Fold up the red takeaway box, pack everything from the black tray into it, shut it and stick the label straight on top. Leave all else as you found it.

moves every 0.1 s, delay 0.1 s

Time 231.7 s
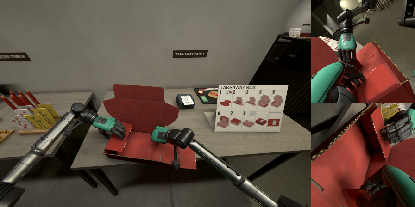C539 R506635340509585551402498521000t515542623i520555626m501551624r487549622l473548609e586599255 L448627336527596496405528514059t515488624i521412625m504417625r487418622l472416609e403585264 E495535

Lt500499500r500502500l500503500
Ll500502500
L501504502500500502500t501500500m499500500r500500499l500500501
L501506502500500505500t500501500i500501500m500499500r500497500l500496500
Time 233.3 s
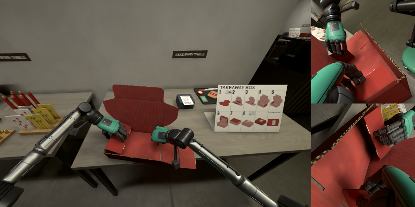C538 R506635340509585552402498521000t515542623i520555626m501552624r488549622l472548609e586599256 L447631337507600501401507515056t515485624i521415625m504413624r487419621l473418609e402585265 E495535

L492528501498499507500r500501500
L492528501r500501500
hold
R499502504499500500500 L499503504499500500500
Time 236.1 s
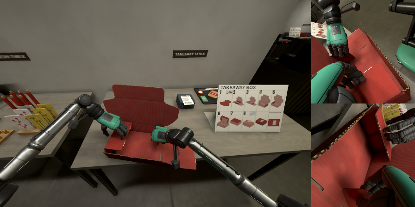C539 R506635340510585551402499520000t515543623i520555626m501551624r487548622l473548609e586599256 L448621335494600501401494514061t515491624i521415625m504413625r488415621l472413609e400582265 E495535

L505500501500500503500t500496500i500505500r500505500l500504500
L504500501500500502500t500497500i500505500m500504500r500504500l500503500
Lm500504500
L501501501m500504500
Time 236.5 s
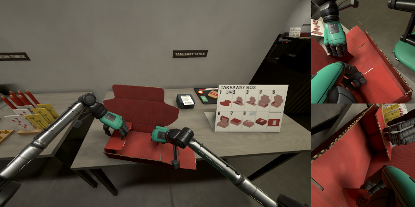C539 R506635340510585551402499520000t515543623i520555626m501551624r487548622l473548609e586599256 L450620335489599502402488514050t515485624i521421625m504418625r488421621l472419609e401581266 E495535

L500502501500500499500t500494500i500503500m500501501
L500503501t501485498i500508499m500503500
L499503501500500498500t502479496i500511498m500504499
L499504501500500497500t500505500i500497500m500502500
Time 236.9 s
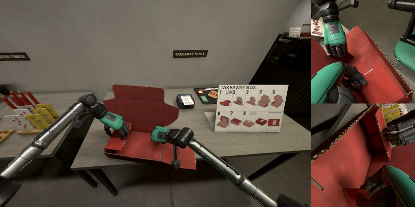C539 R506635340510585551402499520000t515543623i520555626m501551624r487548622l473548609e586599256 L450621335490599502402490514035t515475623i521428625m504422625r488422621l472420609e401582266 E495535

L499504501499500497500i500493501
L499505500499500497500
L499506501499500497500i500496501m500499501
L499508501499500498500t499507501m500499500
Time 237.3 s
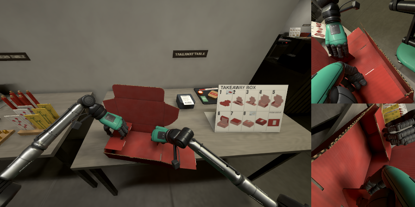C539 R506635340510585551402499520000t515543623i520555626m501551624r487548622l473548609e586599256 L450622336495600501401494514040t516479623i521424625m504424625r488422621l472420609e401582265 E495535

R501509500 L499510501499500497500t499507502
L498512500499500497500t498508502
L497514500499500497500i500501500
Rt504537477i499475487r502494497 L496516500498500496500t498508501
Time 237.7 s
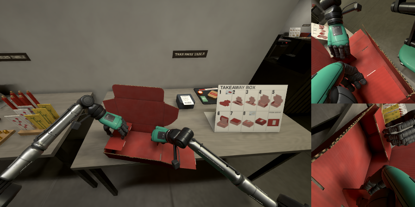C539 R506635340510585551402499520000t515543623i520555626m501551624r487548622l473548609e586599256 L450622336497600501401497514043t516481624i521422626m504423625r488422621l472420609e401583266 E495535

L496516500498500496500t498508501
L496517500t498509501
hold
Lt497510501
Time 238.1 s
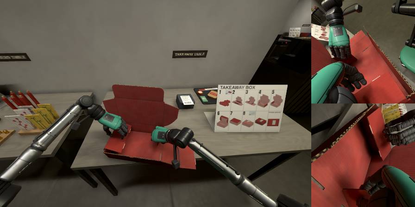C539 R506635340509585551402499520000t515542623i521555626m501551624r487549622l473548609e586599257 L450622336499600501401499514043t516481624i521423626m504423625r488422621l472420609e401583266 E495535

hold
Lt497511501
L497516500
L497511501t497512501
R500510500 L497506501
R501511500 L497502501499499500500t498512501
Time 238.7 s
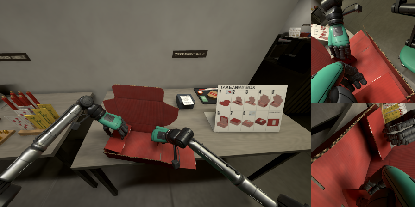C539 R506635340509585551402499520000t515542623i521555626m501551624r487549622l473548609e586599256 L450622336499600501401499514044t515482624i521423626m504423625r488422621l472420609e401583266 E495535

R501512500t506538477i498476488 L498500500500498505500t498513501i500499500m500499500r500499500l500499500
R502513500 L501500498501497510500t498513500
R502514499 L504501498501496513500t500502500i500498500m500498500r500498500l500498500
L505501498501496515500t502494499
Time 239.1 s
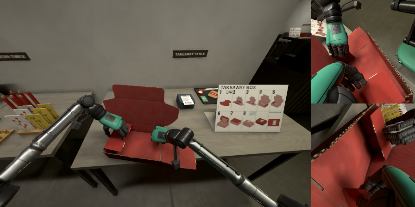C539 R506635340509585552402498520000t516542623i521555626m501551624r487548621l473548609e586599256 L451621334488599501401488510057t513495625i521422626m504422625r488422621l472419609e401582265 E495535

L505502497501495514500t502500500m500498500r500497500l500498500
L503502495501492509500t502490499i500504499m500501499
L500501492500488503500t501499500i500496500m500497500r500496500l500497500
L498501490500485499500
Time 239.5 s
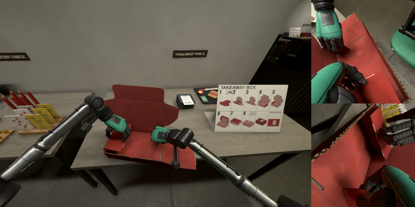C539 R506635340509585552402498520000t516542623i521555626m501551624r487548622l473548609e586599256 L451622333472596501404472502054t515491625i521422626m504421625r488419621l472417609e401582266 E495535

L497501489500484497500i500495500r500499500
L498501490500484497500t500503500i500496500m500497500r500498500l501498500
L498501490500484498500m500497500
L499501491501484497500t500505500i500495500m500495500r500495500l501498500
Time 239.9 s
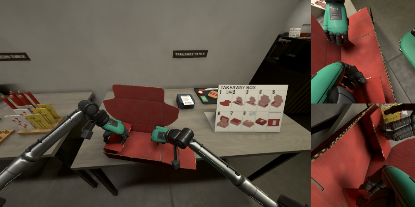C539 R506635340509585552402498520000t516542623i521555626m501551624r487548622l473548609e586599256 L451622327475597494406475476058t515490625i521416626m504417625r488416621l472414609e396583257 E495535

L499501491502484496500t500503500i500498500m500497500r500498500l500498500
L499502491502485495500t500507500i500494500m500494500r500494500l500497499
L499502491502486495500t500503500i500498500m500497500r500497500l500497499
L499502492503486495500t500507500i500493500m500493500r500492500l500493497e488496478
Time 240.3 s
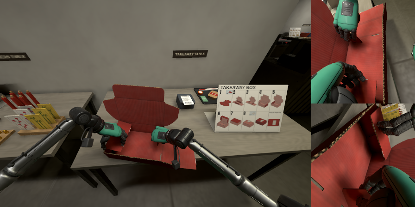C539 R506635340509585552402498520000t516542623i521555626m501551624r487548622l473548609e586599256 L450622322483598492413482454069t515495625i521411626m504411625r487411621l473411609e391584247 E495535

L499503492503486494500t500503500i500497500m500497500r500497500l500495499
L499505494505489492500t500506500i500494500m500495500r500495500l500495498
L499506498508493490500
L500507499509495488500m500497500r500497500l500497499
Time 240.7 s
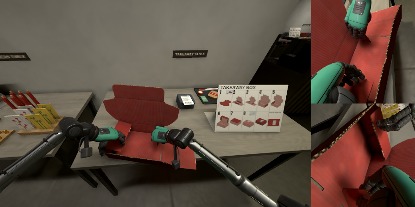C539 R506635340509585552402498520000t516542623i521555626m501551624r487548622l473548609e586599256 L450623319495600497422495438080t515501625i521406626m504406625r487405622l473406607e386582236 E495535

L500507499509496488500m500498500r500498500
L499506500508497491500
L499505501506498494500
hold
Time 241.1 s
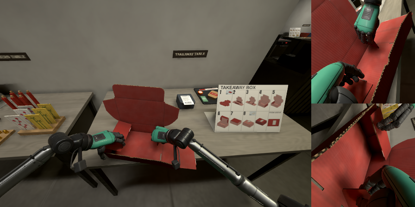C539 R506635340509585552402498520000t516542623i521555626m501551624r487548622l473548609e586599256 L451626319510599509426513435084t515503625i521404626m504404625r487403622l473403606e385581228 E495535

L500502501500500499500
hold
hold
hold
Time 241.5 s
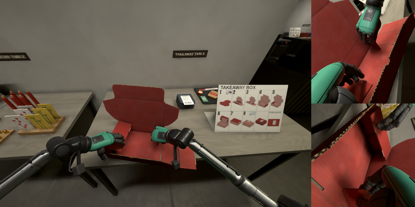C539 R506635340509585552402498520000t516542623i521555626m501551624r487548622l473548609e586599256 L451626319512599511426517434084t515503625i521404626m504404625r487403622l473403606e384581227 E495535

hold
L500501502
L500501503
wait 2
R502514499
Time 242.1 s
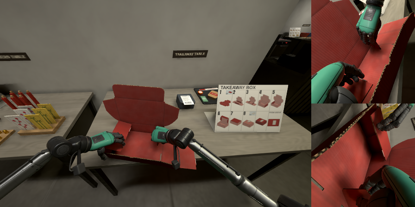C539 R506635340509585552402498520000t516542623i521555626m501551624r487548622l473548609e586599256 L451626319512599511426517434084t515503625i521404626m504404625r487403622l473403606e385581227 E495535

hold
Lt500498500m500501500r500501500l499500500
L499501503500500499500t500493501i500502500m500502500
L499501504501501499500t500497500i500503500m500503500r500503500l500502501
L499501505501501499500t500490501i500505501m500504500
L499500506501501498500t500502499i500500499m500502500l500502501
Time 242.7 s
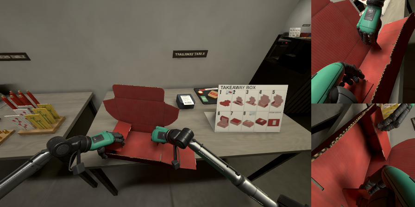C539 R506635340509585552402498520000t516542623i521555626m501551624r487548622l473548609e586599256 L451626320514598512426518435075t515497625i521407626m504407625r487405622l472406607e385581227 E495535

L499501506502501498500t500499500i500500499r500503500
L499501506t500489500i500506500m500504500r500506500l500504501
L498501505501501499500t501471498i500515501m500508500l500503501
L498501505501501498500t501470497i500515501m500508500
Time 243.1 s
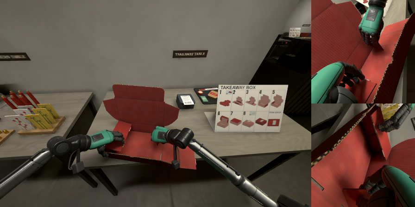C539 R506635340509585552402498520000t516542623i521555626m501551624r487548622l473548609e586599256 L450626322516598514426521436067t516492625i521411626m504409625r487410621l472409608e385581227 E495535

L499501504501501498500t502472494i499513499m500507499
Lt498516499i500493499m500499500l500501500
R502514499497500499500 L501501503t497525499
Lt497531500
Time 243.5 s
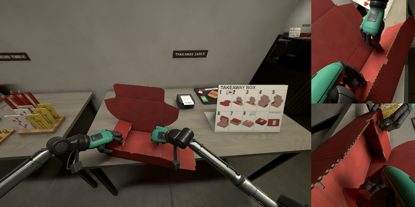C539 R506635340509585552402498521000t516542623i521555626m501551624r487548622l473548609e586599256 L450627323518597515425523438057t516487624i521416626m504413625r487412622l472411609e385582228 E495535

Lt499510500
Lt500498500l500501501
Lt501494501l500500501
hold
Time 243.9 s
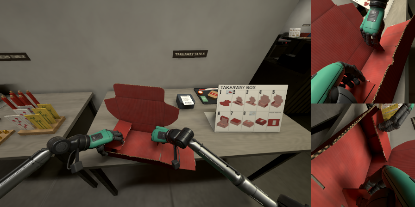C539 R506635340509585551402498521000t516542623i521555626m501551624r487548621l473548609e586599256 L450627323518597515425523438068t515496624i521413625m504412625r487412622l472410609e385582228 E495535

Lt500497500
Lt500497500
R502512499 Ll500498499
R501511499
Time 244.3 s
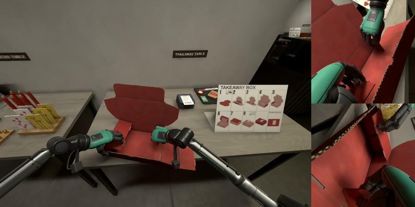C539 R506635340509585551402498521000t516542623i521555626m501551624r487548622l473548609e586599256 L450627323518597515425523438067t515495624i521413625m504412625r487412622l473413610e385582228 E495535

R501508499
R501506499 Lt499498500
R501504499
R500502499 Lt499497500m501501500
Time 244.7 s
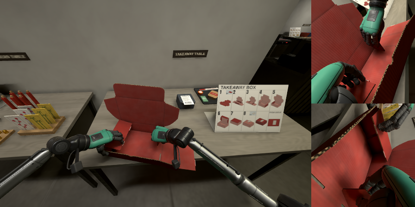C539 R506635340510586550402499521000t516542623i522555626m501551624r487548622l473548609e586599256 L450627322518597515425523438066t515494624i521413625m504412625r487412622l473414610e385582227 E495535

R500501499 Lm501501501
R500501499
hold
R500501499
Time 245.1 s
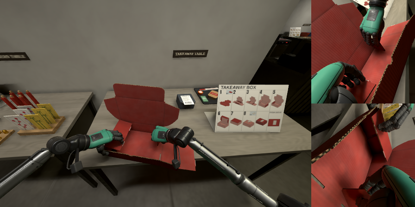C539 R506635339510586550402500521000t516542623i522555626m502551624r488548622l473548609e586599256 L450627322518597515425523438065t515493624i521413625m505413626r487412622l473414610e385582227 E495535

Lt500499501m499500500
hold
Rt502521491i498487495m502495498r501497499
Rt499500500i500499500m500499500r500499500 Lt501499500
Rt500499500i500501500m500501500r500501500l500501500 Lt501501499i500501500m500501499r500502500l499498499
Rt500499500i501501500m499501500r500502500l500502500 Lt501497499i500503500m500502499r500507500l499503499
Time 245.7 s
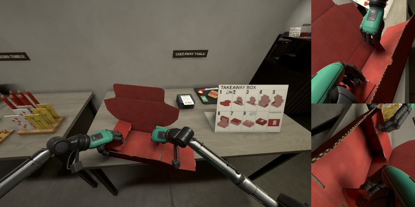C539 R506635339510586550402500521000t516541624i521556626m502552625r488548622l473548609e586599256 L450627322518597515425523438065t515493625i521413625m504413626r487412622l473414610e385582227 E495535

Rt500499499i500502499m500502499r500503500l500503500 Lt500491499i500505500m500503499r500501500l499496499
Rt501498499i500503499m499503499r500503500l500504500 Lt500491500r500498500
Rt500491500i500508499m500509500r500511500l499511501 Lt500494500i500505500m500505500r500506500l500505499
Rt499484501i500513500m500513501r498521502l499519501 Li500504500m500506500r500510500l500510500
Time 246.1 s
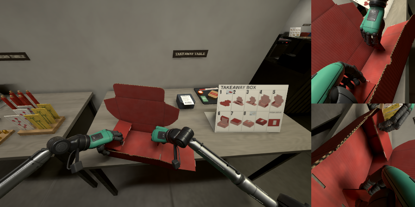C539 R506635339510586550402500521003t516538623i521558625m501555624r487552622l473552609e586599256 L450627322518597515425523438056t516487624i521418625m504414625r487413622l472411609e385582227 E495535

Rt499482501i500515500m502513501r499519501l498520501 Lt500499500l500509500
Rt499483500i500515500m501515500r500516500l500520500 Li500502500m500504500r500507500l500504500
Rm502514500r501509498 Ll500503500
Rt500494500r501508499l501508499 Lm500502500r500506500
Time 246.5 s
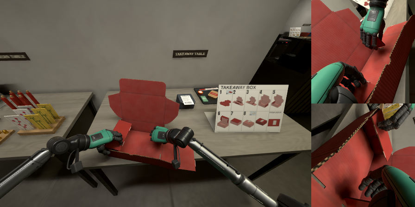C539 R506635339510586550402500521036t515520624i522574625m502569625r486572623l471573610e586599256 L450627323518597515425524438051t516487624i521421625m504419625r487421622l472422610e385582227 E495535

Li500501500l500502500
Lt499499500
Rl500501500
Ri499500500
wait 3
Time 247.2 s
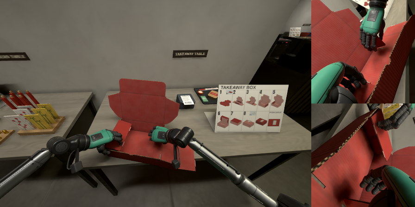C539 R506635339510586550402500521050t515514624i521579625m503579625r487580622l472582609e586599256 L450626322518597515425524438050t515487624i521422625m504421625r487423622l472425610e385582227 E495535

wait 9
R500494499
R501487497
R502481494
R502478492t500499500i500501500m501501500r500501500l500501500
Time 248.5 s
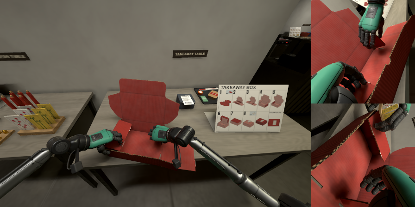C539 R507630338510586550402500521050t515514624i521579625m503579625r487580622l472582609e588598256 L450627322518597515425524438050t515487624i521422625m504421625r487423622l472425610e385582227 E495535

R502478492499503500500
R502480493497508501500t500497500i500503500m500503500r500503500l500503500
R501483493495512502500t500497500i500503500r500503500l500503500
R500486493494514502500
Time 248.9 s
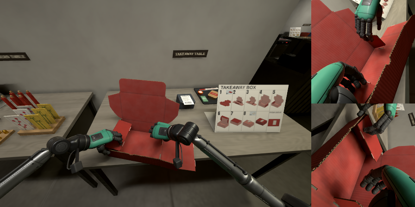C539 R508622334513588545405499531055t515512624i521582625m504582625r487582622l472585609e587599255 L450627322518597515425524438050t515487624i521422625m504421625r487423622l472425610e385582227 E495535

R499489494494515502500t500496500i500504500m500503500r500504500l500502500
R498492496495516503500t500498500i500502500r500502500
R498496496497516505500t500495500i500504500m500505500r500504500l501502500
R498499496498516506500t500498500i500502500m500502500r500502500l500502500
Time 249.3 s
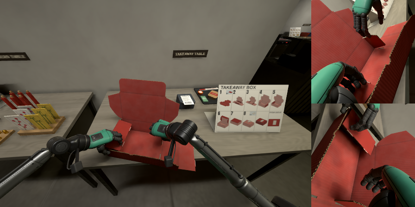C539 R507618332518592536413498550060t515509624i521585625m504584625r487585622l472587609e582601255 L450627322518597515425524438050t515487624i521422625m504421625r487423622l472425610e385582227 E495535

R499501497499516506500t500495500i500505500m500505500r500505500l501502500
R499501498499516506500t500498500i500502500m500502500r500502500l500501500
R498500497499516506500t500495500i500505500m500505500r500505500l500505498
R498500497499516505500t500498500i500502500m500502500r500502500l500503499
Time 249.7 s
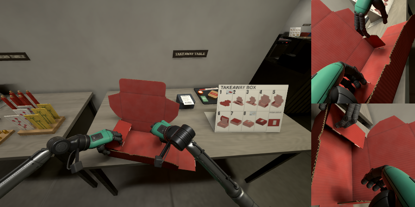C539 R507619330516594529431490572069t515505624i521589625m504589625r487590622l473590609e575606248 L450627322518597515425523438050t515487624i521422625m504421625r487423622l472425610e385582227 E495535

R498500497499516505500t500495500i500505500m500505500r500505500l500506498
R498501497499516506500t500497500i500502500m500502500r500502500l499504499
R498501497499516506500t500494500i500505500m500505500r500505500l499505498
R499501497499516506500t500497500i500502500m500502500r500502500l499502499
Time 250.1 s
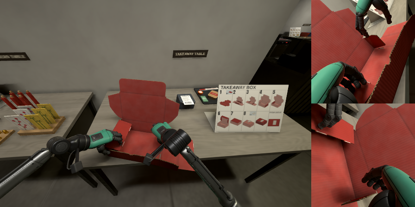C539 R506619329514596523451486586079t515500624i521594625m504593625r487594622l472595607e568608243 L450627322518597515425523438050t515487624i521422625m504421625r487423622l472425610e385582227 E495535

R499501496499516505500t500495500i500505500m500505500r500505500l500504498e488503492
R499501496499516505500t500498500i500503500m500503500e495501499
R498501497499516506500t500496500i500505500m500505500r500505500l500504498e498500503
R499500497499516506500i500502500e499500505
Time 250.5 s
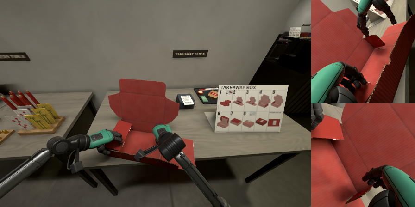C539 R505620327510598519475484596088t515495624i521599625m504598625r487599622l472599605e565609242 L450627323518597515425523438050t515487624i521422625m504421625r487423622l472425610e385582227 E495535

R498499497499516506500t500496500i500504500m500505501r500505500l500503498e498499506
R498500497499515506500i500502500m500503500r500502499l500502499e498499507
R499501497499515506500t500496499i500504499m500504500r500504499l500503499e498499507
R499501497499515505500l500501500e497500507
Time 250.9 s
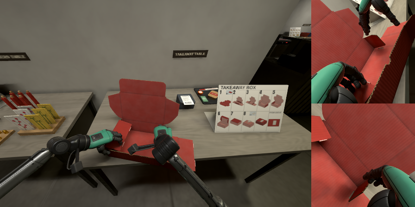C539 R505620325505599516500484599096t515491624i521603625m504603625r487603621l472603603e565609244 L450627323518597515425523438050t515487624i521422625m504421625r487424622l472425610e385582227 E495535

R499500498499513504500t500497499i500503499m500503500r500504500l500502499e497499507
R499501499499508503500
R500500500499504502500e499500503
hold
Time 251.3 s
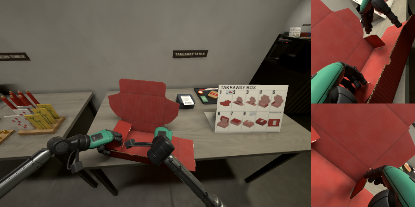C539 R504620325502599514514486598096t515488623i521606624m504606625r487607621l472604602e564609246 L450627323518597515425523438050t515487624i521422625m504421625r487424622l472425610e385582227 E495535

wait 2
Rt500499500i500501500
Rt501493497i500508496m500505497r500502499
Rt501485492i500515492m500513493r500508495l499504497
Rt501480487i500520487m501516490r500517489l499509494
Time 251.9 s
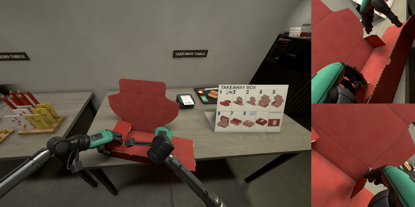C539 R504620324502599514515486598096t515484621i521608623m503608624r487608621l472605602e564609247 L450627322518597515425523438050t515487624i521422625m504421625r487424622l472425610e385582227 E495535

Rt500483487i500519486m501516489r501518487l498516486
Ri500512489m500511491r501512491l498518483
Ri500506493m500509492r500509493l498513487
Rt497499498m500505496r500505496
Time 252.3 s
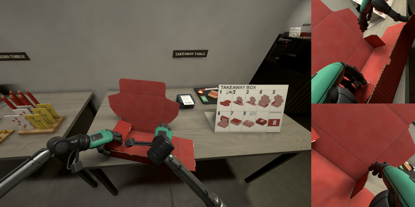C539 R504620324502599514515486598096t516465608i521628610m504626612r488626609l471618592e564609247 L450627322518597515425523438050t515487624i521422625m504421625r487424622l472425610e385582227 E495535

Rt498499499l499503496
R500502501499500500500t500499499
R501505502496500500500
R502508504494500501500e500498506
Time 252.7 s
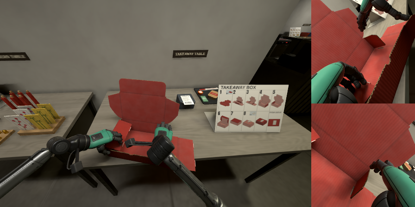C539 R504620325502599513515487598096t514464607i521630607m504630608r488631605l470624585e564609247 L450627322518597515425523438050t515487624i521422625m504421625r487424622l472425610e385582227 E495535

R503510505492500501500
R502509504493500501500e500498508
R501507502
R501505500499500500500
